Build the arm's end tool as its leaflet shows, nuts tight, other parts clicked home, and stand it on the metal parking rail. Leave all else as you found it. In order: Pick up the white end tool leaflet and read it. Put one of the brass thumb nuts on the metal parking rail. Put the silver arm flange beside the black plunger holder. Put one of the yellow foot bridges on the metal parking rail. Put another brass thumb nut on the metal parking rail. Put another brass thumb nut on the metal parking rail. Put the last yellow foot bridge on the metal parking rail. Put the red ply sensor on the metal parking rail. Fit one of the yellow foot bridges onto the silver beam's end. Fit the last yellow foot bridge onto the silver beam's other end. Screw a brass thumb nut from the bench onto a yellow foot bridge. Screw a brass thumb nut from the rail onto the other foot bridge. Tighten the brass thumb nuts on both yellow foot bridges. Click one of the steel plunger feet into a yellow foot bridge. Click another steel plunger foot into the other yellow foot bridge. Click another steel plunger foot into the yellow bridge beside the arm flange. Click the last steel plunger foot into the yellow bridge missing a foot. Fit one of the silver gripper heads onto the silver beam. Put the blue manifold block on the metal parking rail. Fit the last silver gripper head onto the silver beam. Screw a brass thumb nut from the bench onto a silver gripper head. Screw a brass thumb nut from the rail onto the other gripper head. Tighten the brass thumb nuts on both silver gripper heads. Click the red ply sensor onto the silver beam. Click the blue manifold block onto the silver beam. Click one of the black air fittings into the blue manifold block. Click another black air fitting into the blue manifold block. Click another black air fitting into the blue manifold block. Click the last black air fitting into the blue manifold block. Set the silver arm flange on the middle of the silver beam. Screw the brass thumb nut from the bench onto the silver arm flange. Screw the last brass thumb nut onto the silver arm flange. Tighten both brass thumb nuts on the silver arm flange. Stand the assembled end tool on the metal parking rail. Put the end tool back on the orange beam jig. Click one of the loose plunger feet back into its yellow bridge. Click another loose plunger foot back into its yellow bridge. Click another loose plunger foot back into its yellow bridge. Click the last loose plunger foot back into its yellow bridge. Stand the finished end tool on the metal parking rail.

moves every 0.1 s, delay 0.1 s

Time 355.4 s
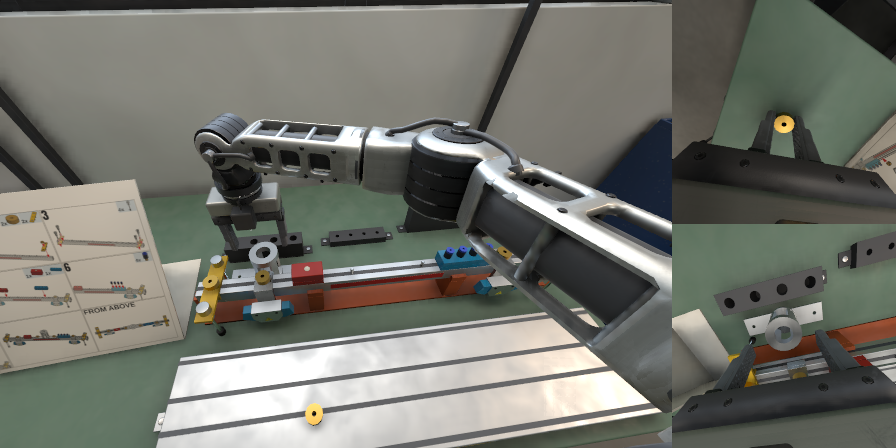C546 R464602337501600499599499512084e532543314 L357628254500600500463500593025e381539195 E493546

hold
hold
R500503501
R500507501
R500513500500501500500
